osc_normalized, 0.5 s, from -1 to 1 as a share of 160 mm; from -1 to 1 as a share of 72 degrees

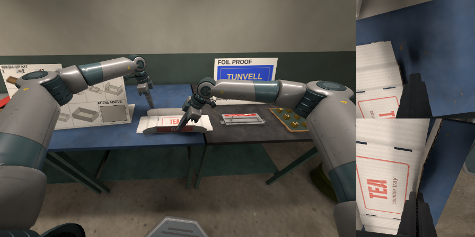R 565 44 39, -6 42 -91, -99 -14 0, 1. L 719 230 55, 1 -14 -99, 99 14 -1, 0. Base. Head 6 43. Camera 139 9 509, 72 7 -69, 10 -100 0

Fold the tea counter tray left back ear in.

[0.000, 0.000, 0.000, 0.000, 0.000, 0.000, 1.00, -0.325, -0.028, -0.067, -0.071, -0.013, 0.000, 0.99, 0.000, 0.000, 0.000, 0.000, 0.000]
